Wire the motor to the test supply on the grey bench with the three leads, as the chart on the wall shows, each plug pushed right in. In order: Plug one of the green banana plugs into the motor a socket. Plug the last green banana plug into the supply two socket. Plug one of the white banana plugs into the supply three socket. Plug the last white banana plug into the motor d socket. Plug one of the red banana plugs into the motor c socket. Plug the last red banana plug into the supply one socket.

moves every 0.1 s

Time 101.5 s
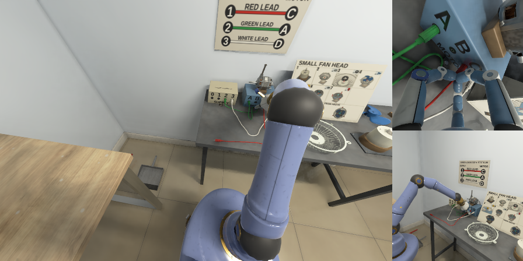C550 R599626407518573566594467511001t500489632i504502630m491506633e546546303

R499501502
R499501500
R499501498
R498500497t500502497i500500499m505496495
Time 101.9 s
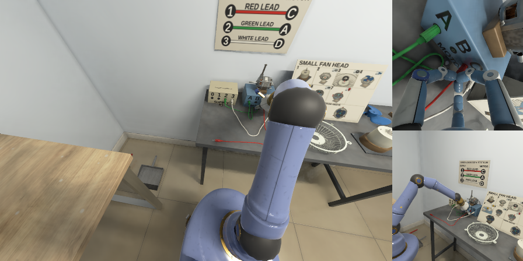C550 R599626406518572567594466511001t500490633i505503630m492507634e546545301

R498500497t500496499i507504501m497500497
R499500497t500491501i511507502m492503499
R499498496t500491501i511507503m491503500
R498489492499497500500m493503501
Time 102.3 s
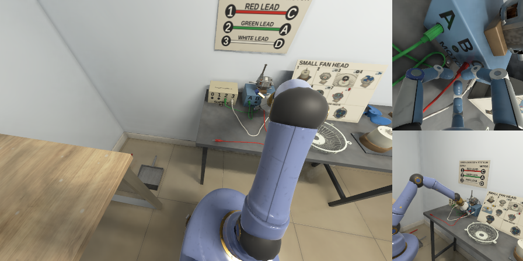C550 R598626404518572567594467511019t500482633i515509632m485509633e546544300

R496480488497493501500
R491475482496487501500
R485476477496482501500
R478484473497477501500
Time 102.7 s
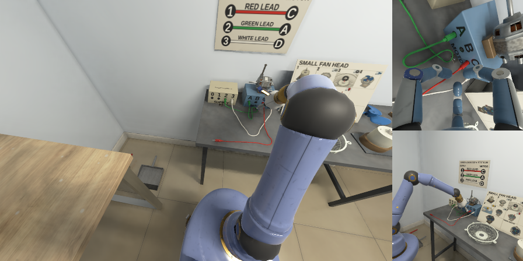C550 R592616396503576565589468533024t500480633i517510633m483510633e547539292

R471495471498473500500
R467500469498472500500
R465501467498471500500
R465501467498470501500
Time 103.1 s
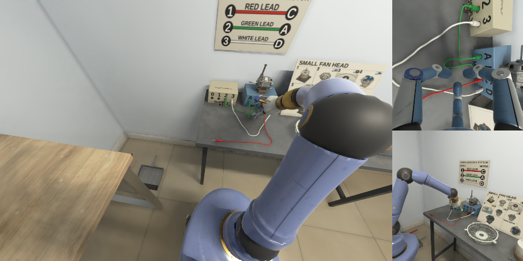C550 R576616382477577559567468568024t500480633i517510633m483510633e548535282

R465502468498470501500
R466502469498471500500
R465503469498471500500
R464501469499470500500
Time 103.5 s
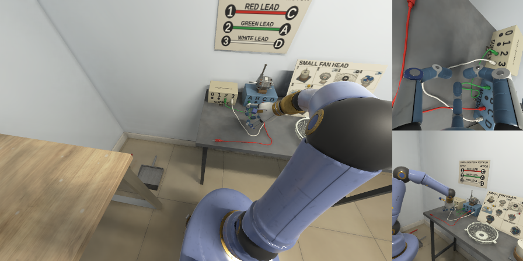C550 R559617368455578543531469590024t500480633i517510633m483510633e547533277

R463499468499470500500
R463500467498471500500
R465503468498471500500
R467505471499472500500
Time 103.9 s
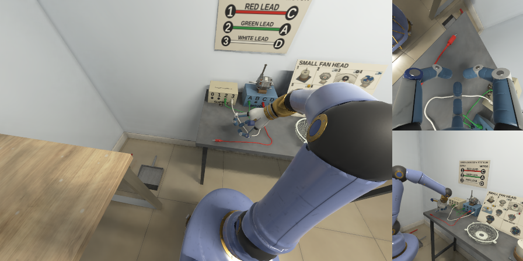C550 R542617353442579519490470595024t500480633i517510633m483510633e545532274

R470508475499476500500
R479514485499485500500
R489518494499493500500
R496512499
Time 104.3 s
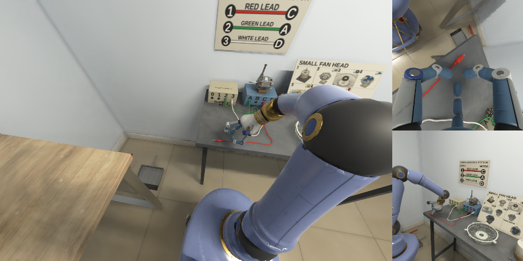C550 R534623347440580507472471591024t500480633i517510633m483510633e544533275

hold
hold
hold
R493509502
R486519504500499500500
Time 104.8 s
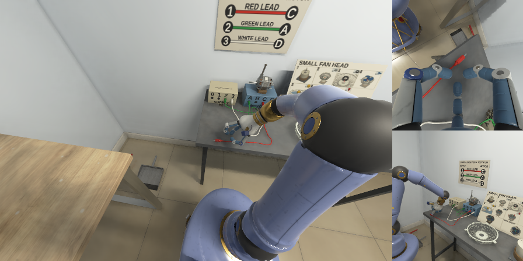C550 R533625348440580507472471591024t500480633i517510633m483510633e545533277

R482523504500498500500
R482522503
R485518502
R489514501t500504500i497498500m503498500
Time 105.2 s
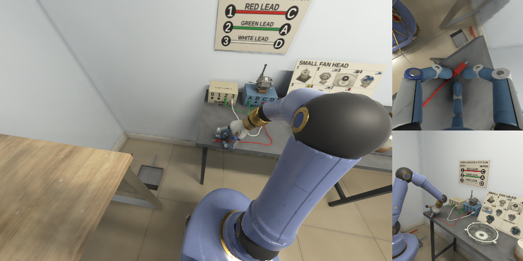C550 R525635349440579505470471591024t500480633i517510633m483510633e545535282

R494507501t500506500i495497500m505497500
hold
Rt500504501i495497500m504496500
Rt500503501i495497499m504497500
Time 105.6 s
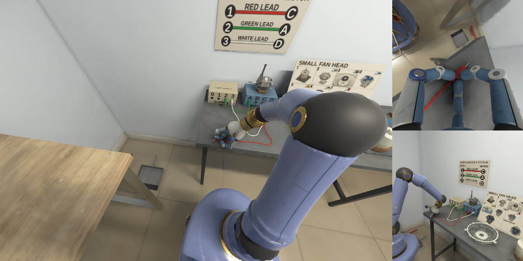C550 R524636349440580505470472591012t500486632i512507633m488508632e544535282

Rt500503501i495497500m503496500
R499502501t500499500i499499499m501498500
R500493501501501502500t500501499i497498498m502497498
R501481501501503503500t500503498i495497496m504497496
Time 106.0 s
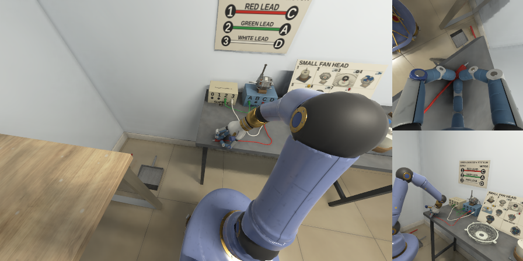C550 R524634349439579506471471591008t500487632i510505633m490506633e544535281

R503469502501507503500t500504498i494497496m505497496
R503466505501510503500t500504498
R502471512501515503500t500500501i500500502m499500502
R501480520501520504500t500503502i498499502m502499502
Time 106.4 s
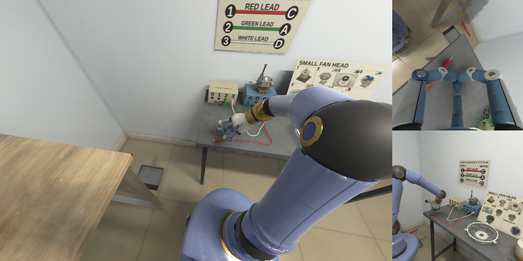C550 R525621353438577517487469594001t500490631i507503631m492504630e542532273

R500490527501524504500m502499502
R500497531501526503500t500504501i497498501m504498501
R500500533502527502500t500501499i498499499m501500499
R500501535503529502500t500504497i495497496m505497496
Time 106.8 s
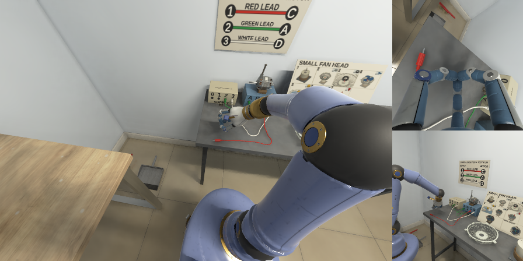C550 R526618367446574540524468591000t500492634i506504634m493504634e541531271

R500501535503529502500t500506496i491495494m508496494
R501501534503529501500t500507496i491495493m509495494
R501501534503529501500
R500501533503528501500
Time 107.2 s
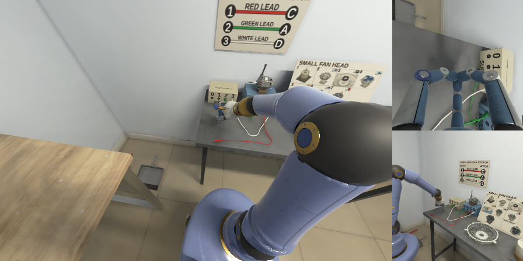C550 R528619383466571562561466571000t500492633i506504633m494503633e539532273

R499501531503526500500
R499501529503525500500
R499500528503523500500
R498501527503521499500
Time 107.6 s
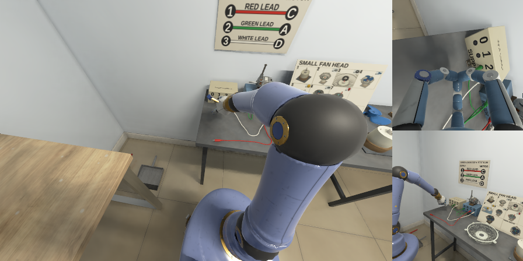C550 R529619396491569572584466543000t500492633i506504633m494503633e532534280

R497502526503520499500
R500504526503516499500
R503510527502512498500e464521524
R504515523502508499500
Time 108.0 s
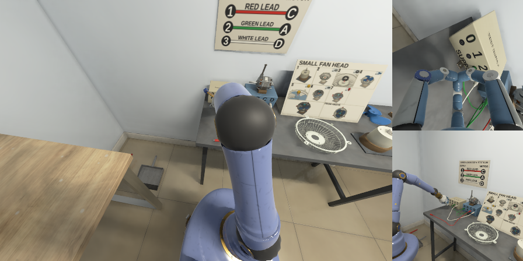C550 R531622408509567574591464521000t500492633i506504633m494503633e513541289

R502515517
R501510510
R500504503500500499500
hold
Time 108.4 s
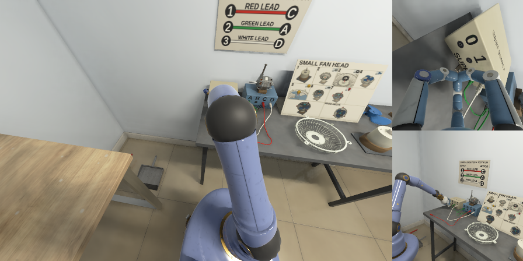C550 R531626413512566574592464517000t500492633i506504633m494503633e511545295

hold
R500489496498497500500
R498477491495493501500t500504496i494496494m505497495
R498473483494487501500t500496498i502500497m498502498
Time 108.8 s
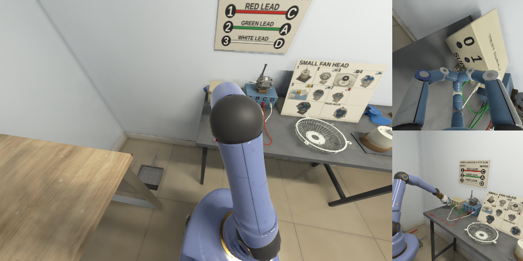C550 R531621411508569572591465523000t500492633i506504633m494503633e514542292

R498476476493482500500t500490500i509505499m491505500
R502484471494478500500t500489500i511506500m490506500
R504493469496474500500t500492501m492505501
R505497467497472500500
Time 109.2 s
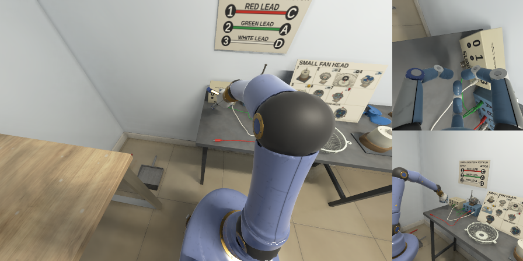C550 R530615399487574566578467553019t500482633i515509632m485508632e531534282

R504498466497471500500
R505500465498471500500
R507502464498471500500
R508503465498471500500
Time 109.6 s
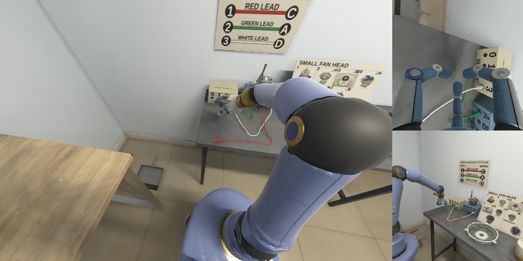C550 R531615383462576553548468581023t500481633i517510632m484510632e539532275

R508503465498471499500
R507503465498471499500
R507503464498471499500
R508503464498471499500
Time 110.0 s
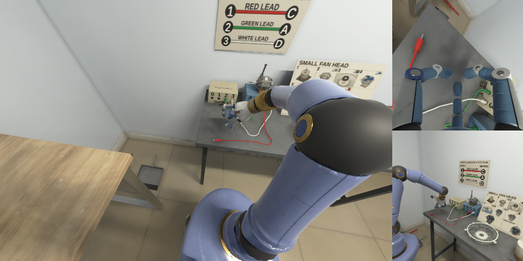C550 R532616367445577531509468594023t500481633i517510632m484510632e542532275

R509503465498471498500
R508505468498473498500
R505509473498476499500
R500515483498485499500
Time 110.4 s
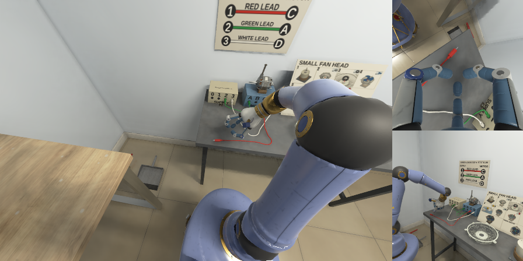C550 R535618351439579507470470591023t500481633i517510632m484510632e544533278

R497518493499494499500
R497512497
R499504499
hold
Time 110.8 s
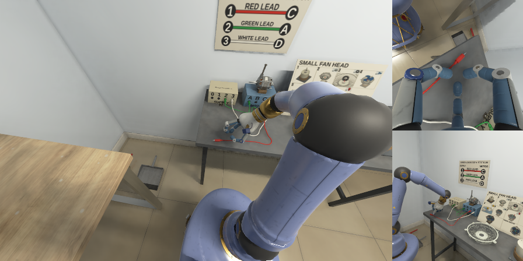C550 R534623349440580503465471589023t500481633i517510632m484510632e544534280

hold
R492510499500498500500
R484521498500497500500e495503510
R482524499500497500500
